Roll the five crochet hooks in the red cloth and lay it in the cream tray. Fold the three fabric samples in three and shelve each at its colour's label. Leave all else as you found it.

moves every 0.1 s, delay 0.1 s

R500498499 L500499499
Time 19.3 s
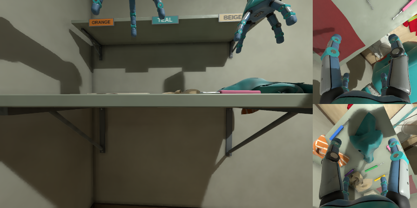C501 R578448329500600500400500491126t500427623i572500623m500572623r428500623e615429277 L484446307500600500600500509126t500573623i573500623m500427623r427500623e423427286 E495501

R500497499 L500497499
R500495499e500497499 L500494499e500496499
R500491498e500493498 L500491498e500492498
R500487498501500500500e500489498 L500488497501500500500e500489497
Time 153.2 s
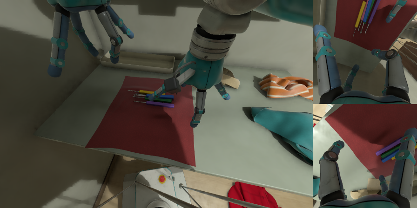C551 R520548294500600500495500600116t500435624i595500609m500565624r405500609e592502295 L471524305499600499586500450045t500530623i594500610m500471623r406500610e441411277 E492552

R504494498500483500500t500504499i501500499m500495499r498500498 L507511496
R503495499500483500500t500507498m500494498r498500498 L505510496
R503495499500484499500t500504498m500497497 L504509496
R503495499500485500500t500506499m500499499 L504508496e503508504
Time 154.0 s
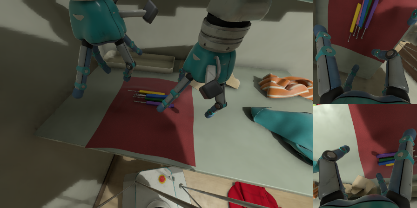C551 R522545294500600500455500590091t500447623i594500610m500551623r407500611e594496298 L475533303500600499586500449045t500530623i594500610m500471623r406500610e443418281 E492552

Rt500502500i502500498m500499500r497500497 Le473515509
Rt500509500i501500499m500487499r498500498 Le471519509
Rt500498500i503500497m500506500r498500498 Le471523509
Rm500505500 Le472526508
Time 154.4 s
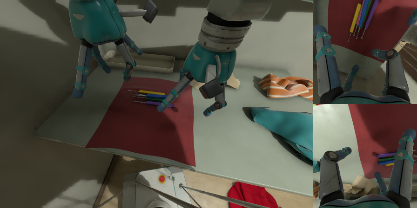C551 R522545294500600500456500590079t500452623i594500611m500545623r405500609e594496298 L475533303500600499586500449045t500530623i594500610m500471623r406500610e431425285 E492552

R501498499500498500500t500500499i502500498m500503500 L500499499e476524506
R502498499500492500500t500502500i503500497 L501503498e489517504
R502497498500486500500t500505500i502500498m500495500 L503505497
R503496498500483500500t500505500m500495500 L503506497
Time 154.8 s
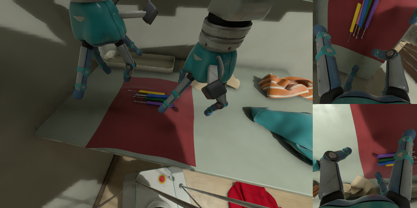C551 R523545294500600500451500587080t500453623i594500611m500547623r404500608e595496298 L475534303500600499586500450045t500530623i594500610m500471623r406500610e421434288 E492552

R503496498500483500500t500505500m500495500 L502506498
R503498498500483500500t500505500m500495500 L501505499
R504498498500483500500t500510500m500490500 L501505499
R504497499500483500500t500505499m500492499r501500501 L501504498
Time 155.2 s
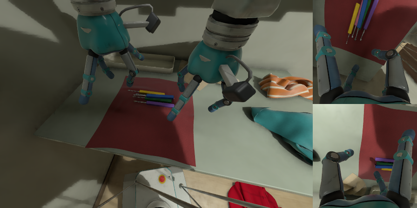C551 R524544293500600500430500572070t500459623i593500611m500542623r404500608e596493299 L476537302500600499586500450045t500530623i594500610m500471623r406500610e423437289 E492552

R503497499500484500500t500501500m500499500r499500500 L500503498
R502498498500488500500t500504500m500495500 L500502499
R502498498500492500500 L500501499
R501498499500496500500
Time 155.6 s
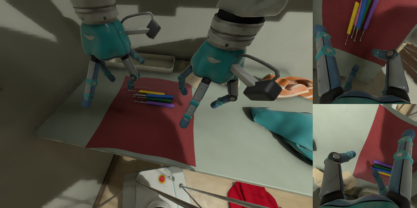C551 R525544293500600500416500554059t500464623i593500611m500536623r403500608e597491299 L476539302500600499586500450045t500530623i594500610m500471623r406500610e423438289 E492552

hold
Rt500513496i501500499m500481494r501500501
Rt500501500i503500497m500499500r499500499
Rm500501501 B498500500
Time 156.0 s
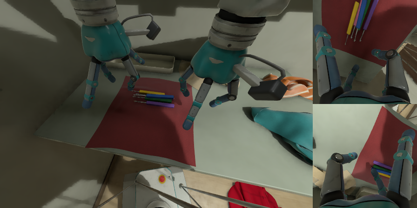C551 R525544293500600500414500551046t500470622i593500611m500529623r405500609e597490299 L476540302500600499586500450045t500530623i594500610m500471623r406500610e424438289 E492552

Rt500495502i502500498 B487500500
B473500500
Rm500501500 L501497495501501500500 B463500500
Ri502500498 B463500500
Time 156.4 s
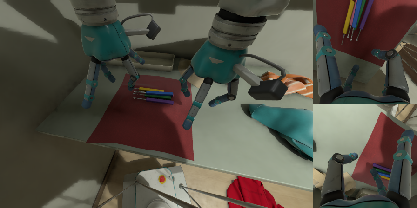C552 R525544292500600499414500551046t500470623i592500612m500529623r405500610e598490298 L476540302500600498586500450045t500530623i594500610m500471623r406500610e424438288 E492552

Ri502500498 B473500500
B486500501
Ri502500498 B486500508
B474500522
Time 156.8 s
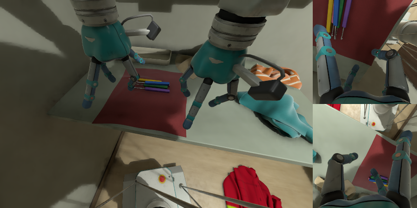C551 R525544293500600500414500551046t500470623i591500613m500529623r405500610e597490300 L476540302500600499586500449045t500530623i594500610m500471623r406500610e423438289 E492552

L500496494 B461499535
Ri504500497 B452500544
L500498498 B449501548
R499500503500499500500 B451501554
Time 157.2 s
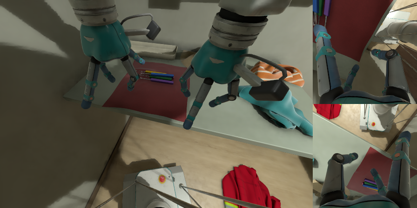C551 R525543293500600500414500551046t500470623i590500614m500529623r405500610e597490300 L476539302500600500586500449045t500530623i594500610m500471623r406500610e423438290 E492552

Ri503500497 B458501552
R500499499500500500500i503500497 B470503541
Ri503500497 B485504530
Ri502500498 B496504518
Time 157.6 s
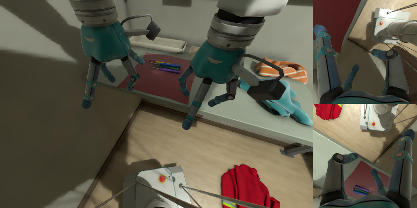C551 R525543293500600500414500551046t500470623i593500612m500529623r405500610e597491300 L476539302500600500586500449045t500530623i594500610m500471623r406500610e423438290 E492552

R499499503 L499500503 B499504500
B500504484
Ri502500498 B502504472
Ri504500496 B503503460
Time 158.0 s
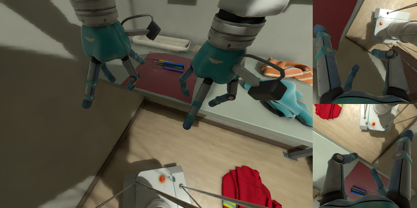C552 R525544293500600500414500551046t500470623i592500612m500530623r405500610e597490299 L476540302500600499586500449045t500530623i594500610m500471623r406500610e423438289 E492552

R501500501 B503502450
R502499500 B504501444
L501498499 B505499441
R499498500500501500500 B505497436
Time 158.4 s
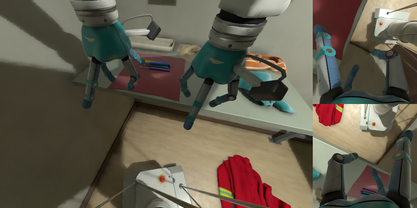C551 R526544293500600500414500551046t500470623i592500612m500530623r405500610e598490299 L476540302500600499586500449045t500530623i594500610m500471623r406500610e423438289 E492552

R500499500 B505496430
B505493427
L501498500 B505491426
B505488425
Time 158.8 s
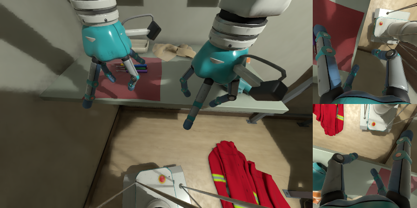C551 R526544293500600500414500552046t500470623i592500612m500530623r405500610e598490299 L476540302500600499586500449045t500530623i594500610m500471623r406500610e424438289 E492552

B505486427
B505483429
R500498500 B504480431
B503477434
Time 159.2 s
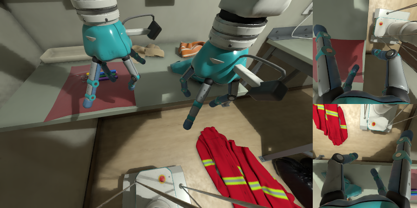C551 R526544293500600500414500552046t500470623i592500612m500530623r405500610e598490299 L477540302500600499586500449045t500530623i594500610m500471623r406500610e424438289 E492552

B503474434
R501499499 B504471435
R501499500 B504469439
B505466444
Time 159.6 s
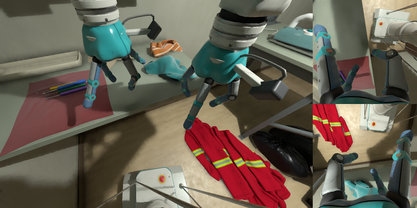C551 R526544293500600500414500552046t500470623i592500612m500530623r405500610e598490299 L477540302500600499586500449045t500530623i594500610m500471623r406500610e424438289 E492552

B506464443
B508462453
B508460468
B507459479
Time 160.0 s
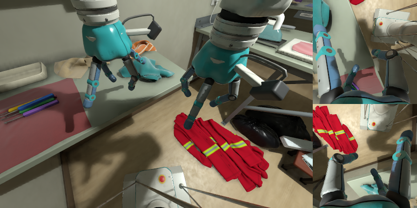C551 R526544293500600500414500552046t500470623i592500612m500530623r405500610e598490299 L477540302500600499586500449045t500530623i594500610m500471623r406500610e423438289 E492552

R499498499 B506457489
B505456492
B504455496
R500499499500499500500
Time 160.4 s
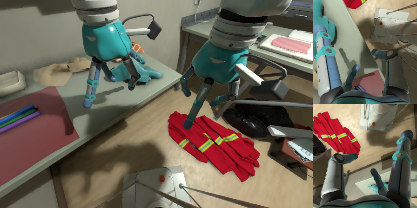C552 R526543293500600500414500552046t500470623i592500612m500530623r405500610e598490299 L477539302500600499586500449045t500530623i594500610m500471623r406500610e424438289 E492552

B509455509
L500499499 B521455522
L500500502 B535456550
R498500504 L497501503 B546459572
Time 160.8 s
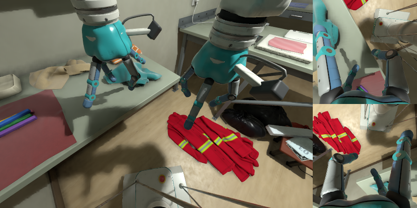C551 R526543293500600500414500551046t500470623i592500612m500530623r405500610e597490300 L477539302500600500586500449045t500530623i594500610m500471623r406500610e423438290 E492552

R497498501 L497500501500499500500 B553461586
L500498499 B555464590
L500498499 B554468587
B547470580
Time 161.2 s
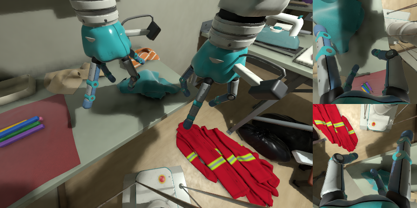C551 R525543293500600500414500551046t500470623i592500612m500530623r405500610e597490300 L476540302499600500586500449046t500530623i594500610m500471623r406500610e423438289 E492552

B537472567
B524473549
B511474537
B505476534
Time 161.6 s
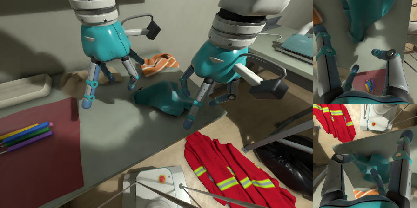C552 R525544293500600499414500551046t500470623i592500612m500530623r405500610e598490298 L476540302500600499586500449046t500530623i594500610m500471623r406500610e424438288 E492552

B504478526
B504479535
B504479550
B504481557
